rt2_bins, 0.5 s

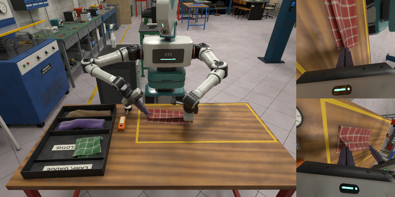R 398 -137 861, 7 62 -78, 9 77 63, 2. L 445 98 859, -55 9 -83, -82 14 55, 2. Base. Camera 1299 -106 1535, -85 -2 -53, -1 100 -2

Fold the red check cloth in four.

0 138 125 113 130 128 116 255 139 126 115 130 140 127 255 128 128 128
